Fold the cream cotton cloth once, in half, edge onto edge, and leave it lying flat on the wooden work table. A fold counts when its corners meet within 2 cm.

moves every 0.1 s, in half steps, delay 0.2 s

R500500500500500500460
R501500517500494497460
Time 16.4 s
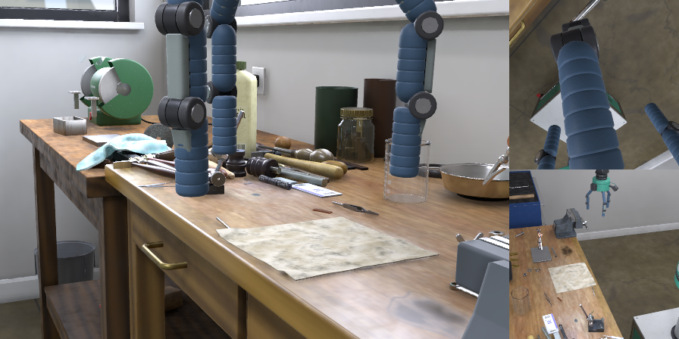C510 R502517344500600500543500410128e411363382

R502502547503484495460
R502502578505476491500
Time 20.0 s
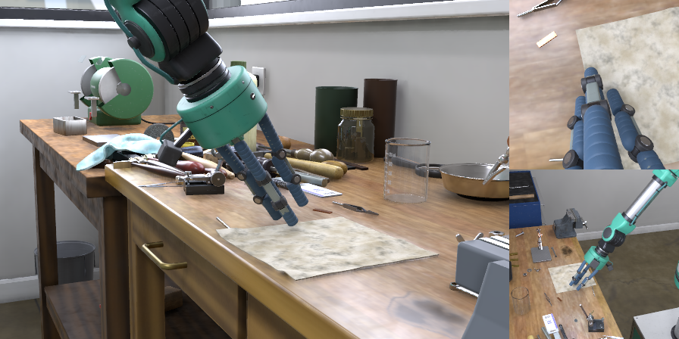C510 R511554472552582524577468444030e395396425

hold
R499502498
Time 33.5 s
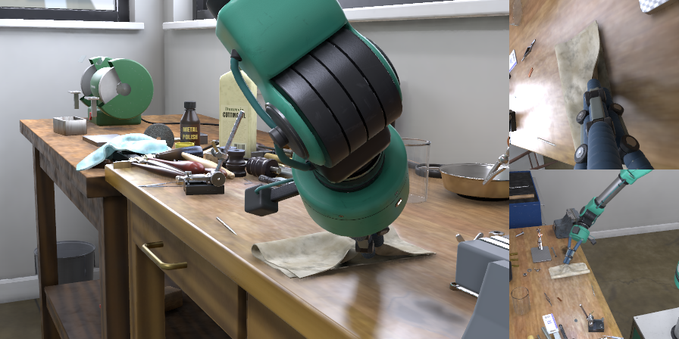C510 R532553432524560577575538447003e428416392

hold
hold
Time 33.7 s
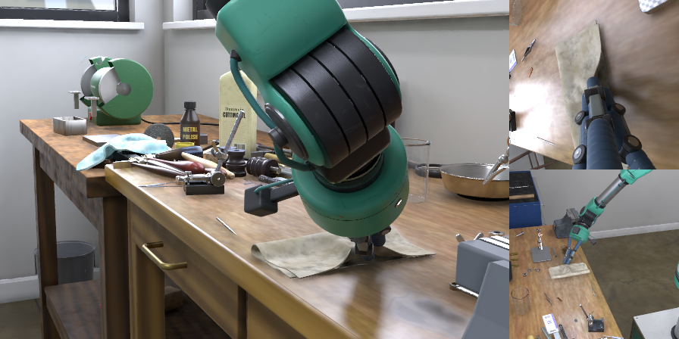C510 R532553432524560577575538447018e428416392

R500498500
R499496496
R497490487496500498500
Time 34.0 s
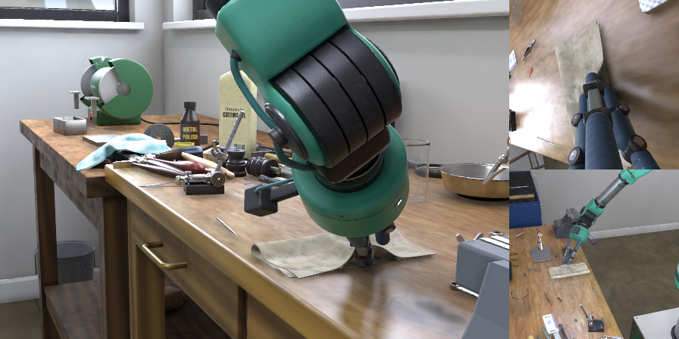C510 R532553432524560577575538447018e428416392

R494482477488500494500
R494468477481500489500
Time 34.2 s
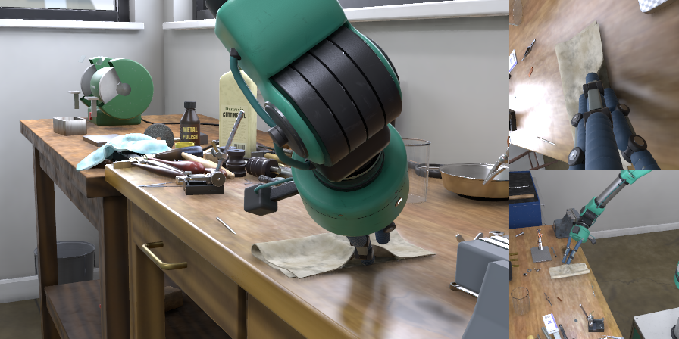C510 R531553431524560576576538446018e427415392

R495454484473500486500
R497458493474500487500
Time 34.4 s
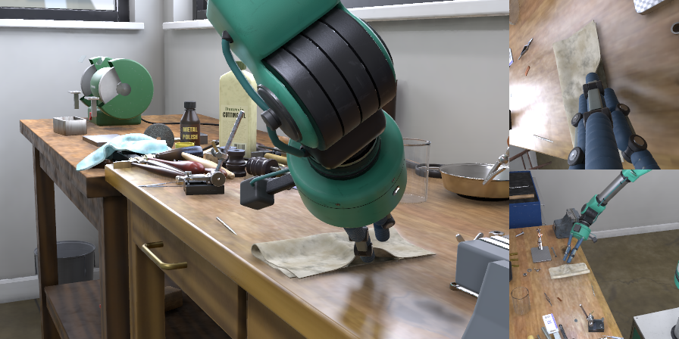C510 R531550428527564572577531444018e423411392

R499474498
hold
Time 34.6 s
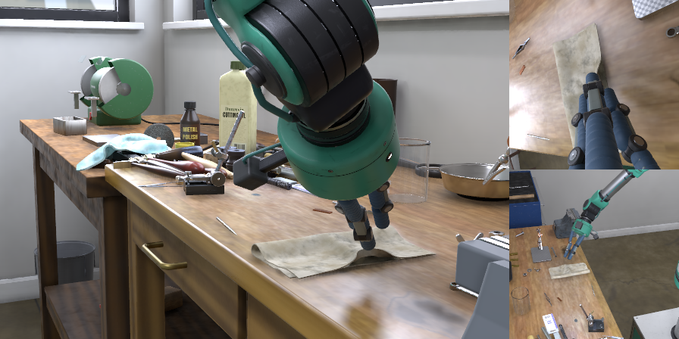C510 R530545427531569566578521441018e418405395

hold
hold
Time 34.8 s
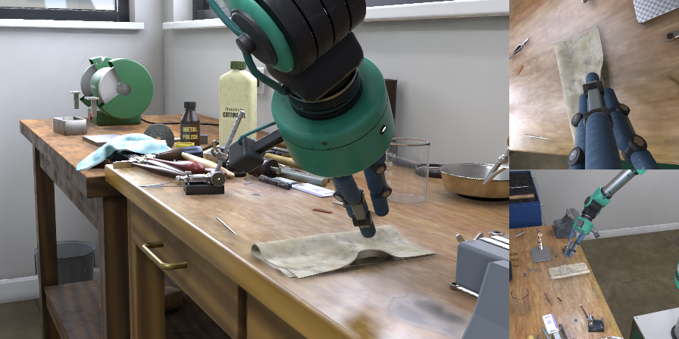C510 R530544427531570565578520441018e417404395

hold
hold
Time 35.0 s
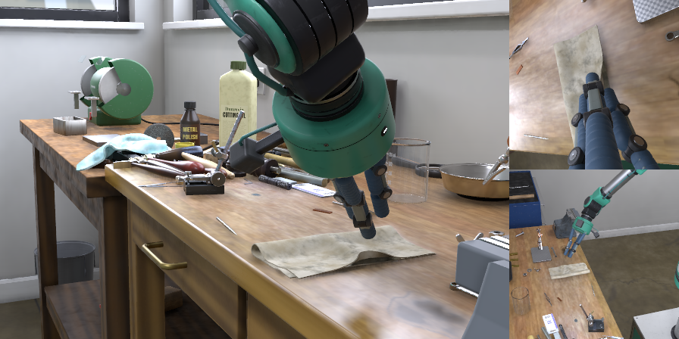C510 R530544427530570565578520441018e417404395

hold
R498502507487490500540
R494502515476482502540
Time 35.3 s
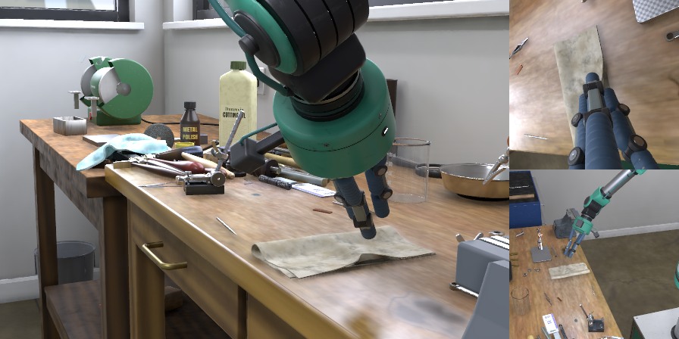C510 R530544427530570565578520441018e417404395

R494502518471478503540
R491504518471478503540
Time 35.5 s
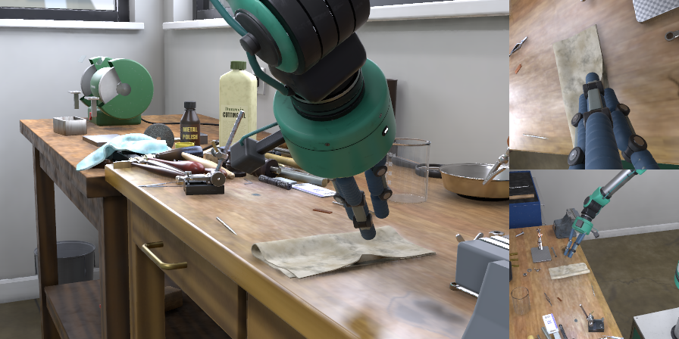C510 R530545428528574562581517444019e418402397

R493504516470476504522
R492502519470476504500
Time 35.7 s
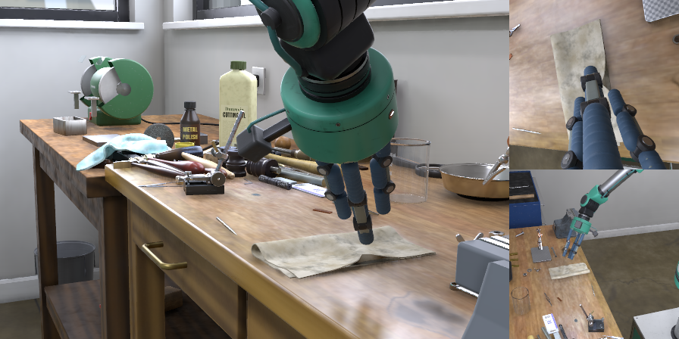C510 R529545430522580556585512448058e418400400

R494502518471478503500
R492502519471478503500
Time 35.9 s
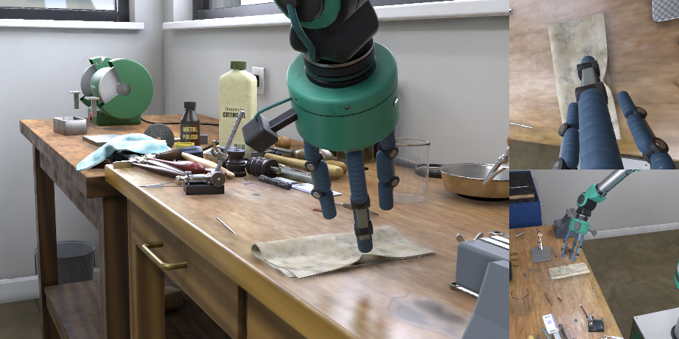C510 R528545432517586549589508455062e420398403

R494502521470478501500
R494504521468478502500
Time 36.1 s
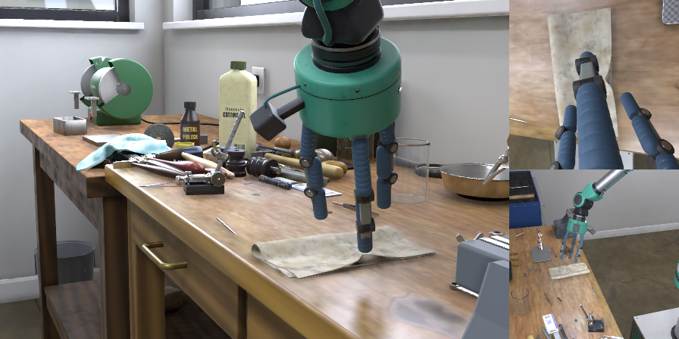C510 R527546434513590541592505461068e421396406

R492504522470478504500
R494502521471476503500
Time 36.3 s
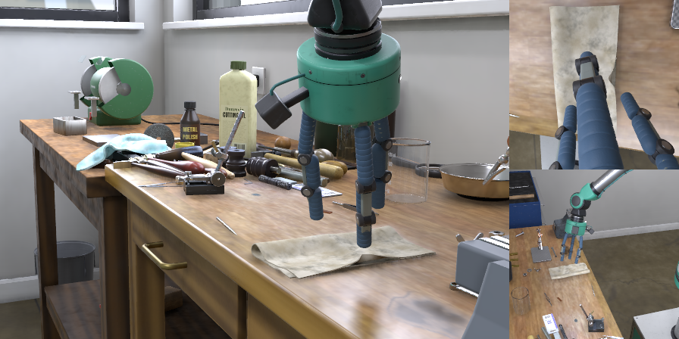C510 R527546436509594532595501469068e422395410

R492504522471476503500
R492502522471478503500
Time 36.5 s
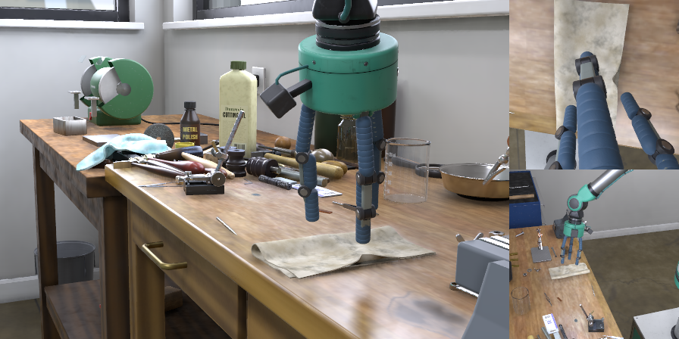C510 R526547438506597522597500477068e423394414

R493506523470478504500
R494508521471480503500
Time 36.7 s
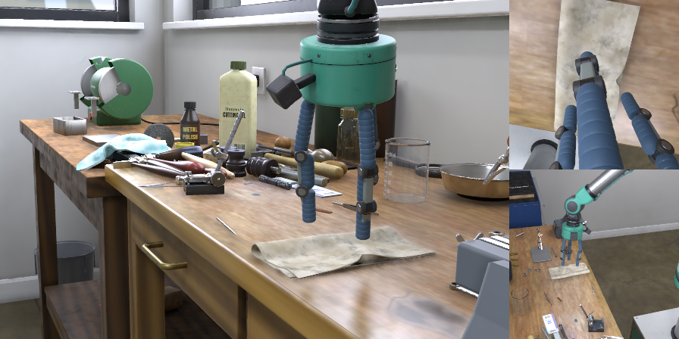C510 R525547440504599513599498485068e424394418

R494524515483486501500
R497542505
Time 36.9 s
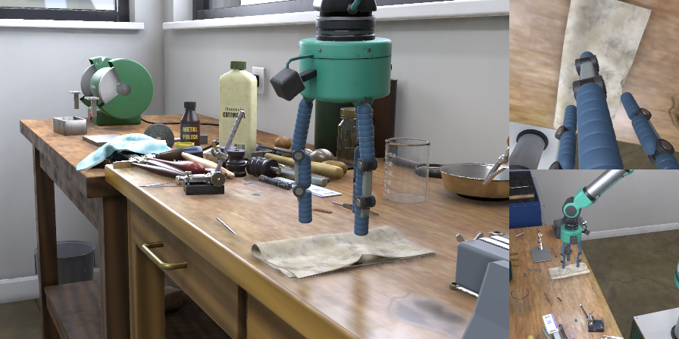C510 R525547442502600502600498493068e425395423

R500542500500500500500
R500530500
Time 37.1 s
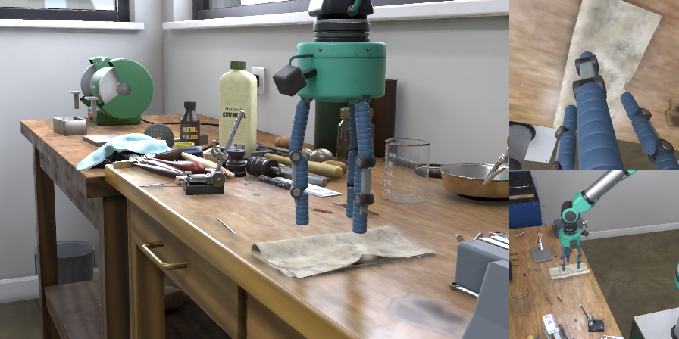C510 R524551444501600497600498498068e427397424

R500514500
hold
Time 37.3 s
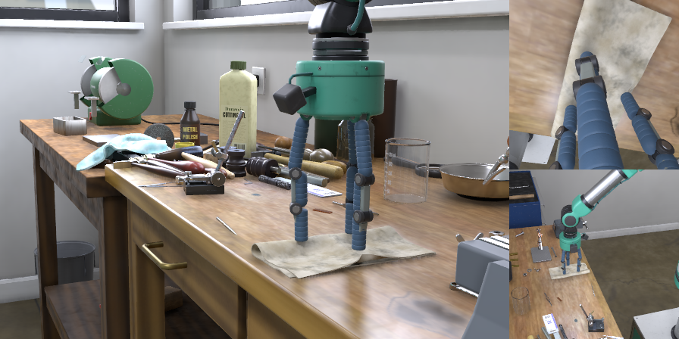C510 R524555444501600497600499497068e428399425

R498502501500500500500
R500498500
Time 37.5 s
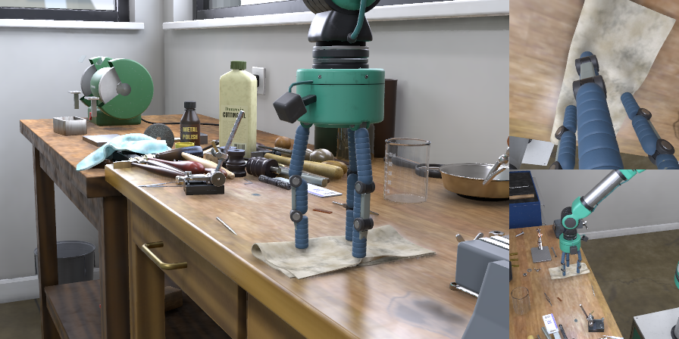C510 R524556444501600497600498497068e428399425

hold
R500500500500500500522
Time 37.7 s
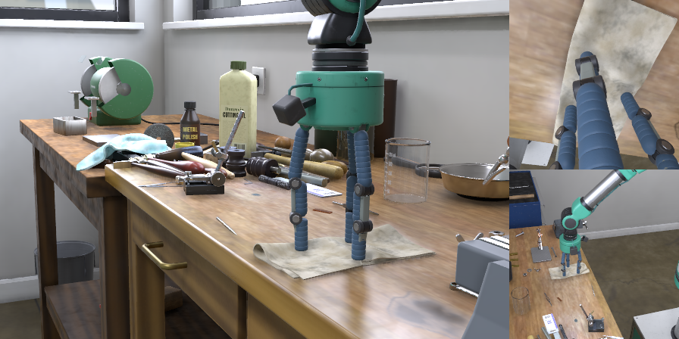C510 R524556444501600497600498497068e428399425

R502502496
R504504492
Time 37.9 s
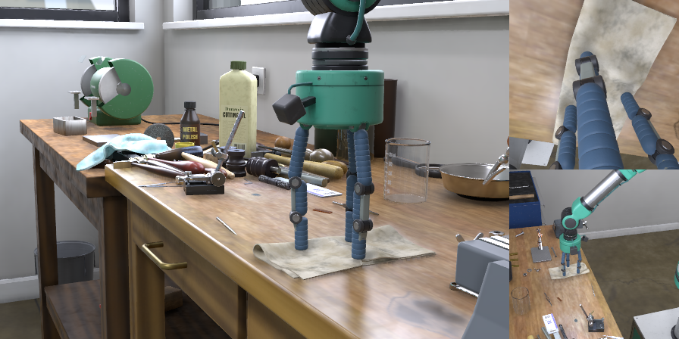C510 R524556444501600497600498497068e428399425

R504504492
R502500496
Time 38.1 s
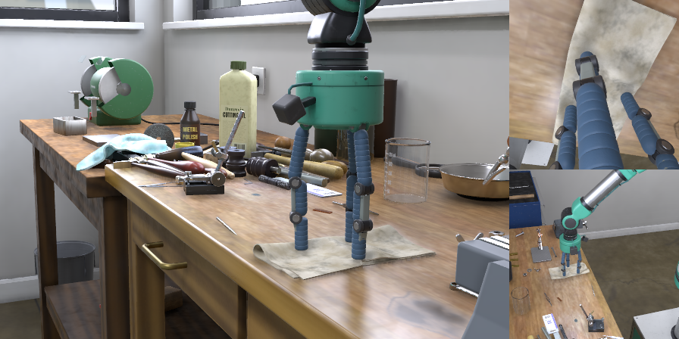C510 R525556443502600497600498497068e429399424

R502486499
R499464498
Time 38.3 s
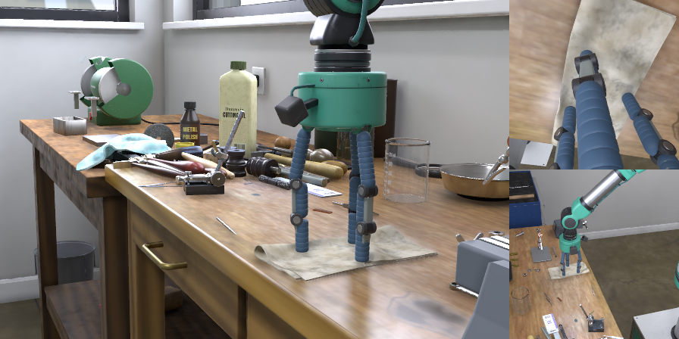C510 R525557442501600497600498497090e429400424

R489436486
R477416472
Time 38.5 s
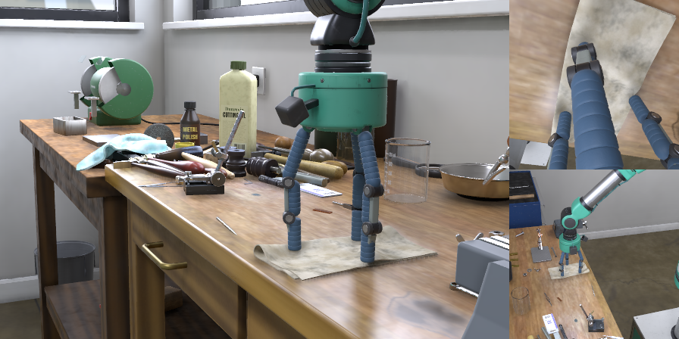C510 R525555442502600497600498497090e428398424

R474406465
R475410466
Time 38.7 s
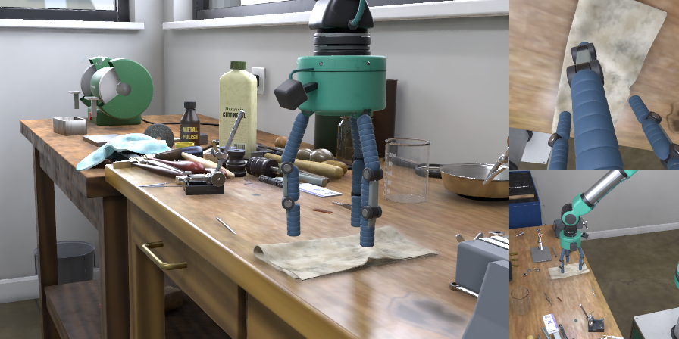C510 R524548441502600497600498497090e423392422

R480430472
R485448479
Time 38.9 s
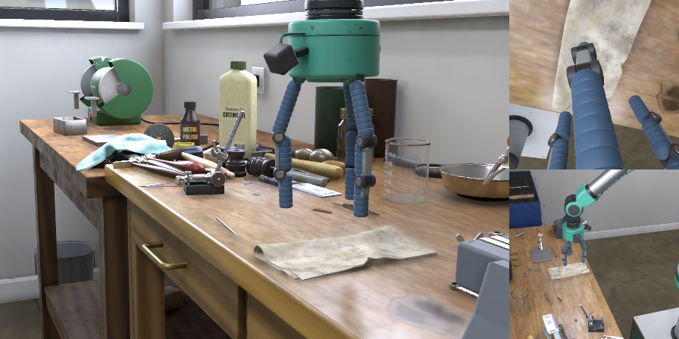C510 R521538437502600497600497497090e417386420

R490472488
hold
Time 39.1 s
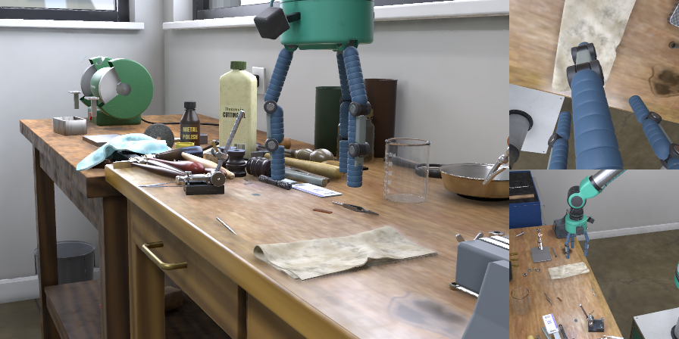C510 R519531434503600498600497497090e414383418

hold
hold
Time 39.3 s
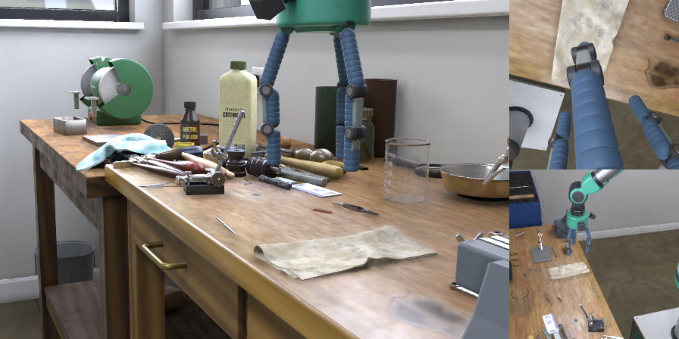C510 R518529433502600497600498497090e413382418

hold
hold
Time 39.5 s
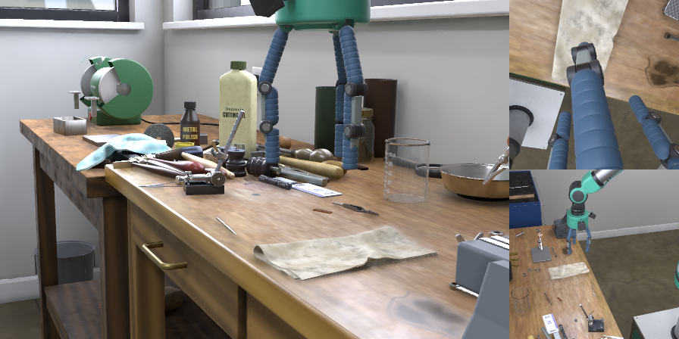C510 R518529433502600497600498497090e413382418

hold
hold
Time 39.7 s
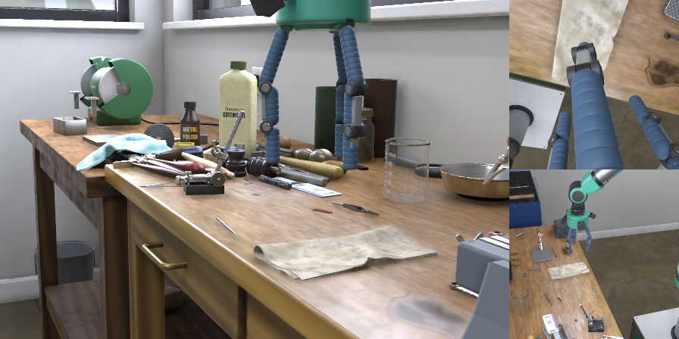C510 R518529433502600497600498497090e413382418

hold
hold
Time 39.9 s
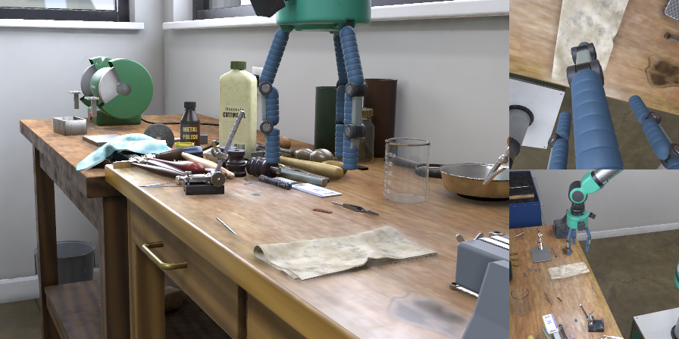C510 R518529433502600497600498497090e413382418

hold
hold
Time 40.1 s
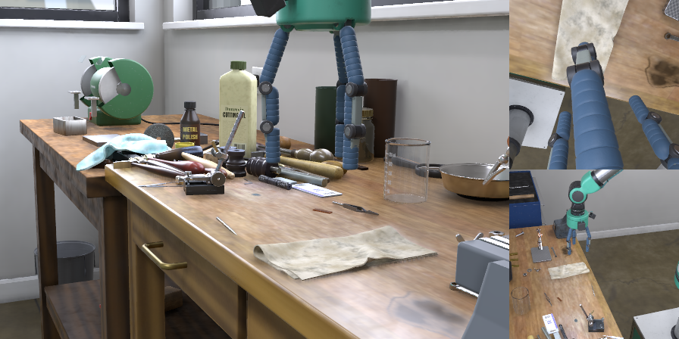C510 R518529433502600497600498497090e413382418

hold
hold
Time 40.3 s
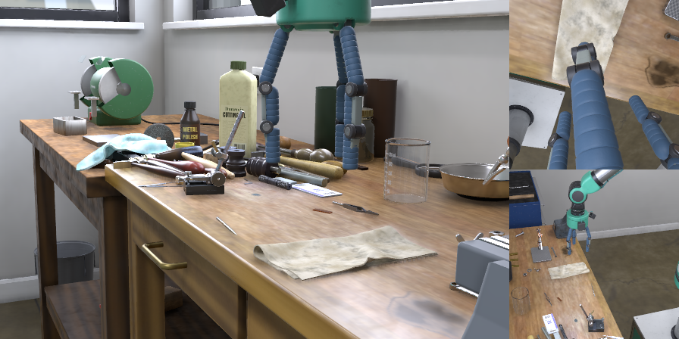C510 R518529433502600497600498497090e413382418

done
